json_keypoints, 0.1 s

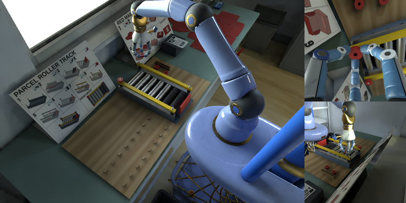R 636 -157 159, -1 -1 -100, -66 76 0, 23, tips 0 -19 146, 18 10 146, -17 10 146. Base. Camera 78 549 900, 35 -50 -79, -82 -57 0
{"arm": {"points": [636.9, -155.5, 279.4, 649.9, -172.8, 159.4, 621.7, -140.3, 159.4], "thumb": [0.0, -18.9, 145.7], "index": [17.8, 9.9, 145.7], "middle": [-16.8, 9.6, 145.9]}, "base": [0.0, 0.0, 0.000]}

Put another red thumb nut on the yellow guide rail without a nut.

{"arm": {"points": [641.7, -141.3, 280.9, 652.3, -150.5, 160.9, 629.3, -134.7, 160.9], "thumb": [0.0, -5.3, 139.0], "index": [0.4, 1.2, 136.1], "middle": [2.2, -1.5, 134.9]}}
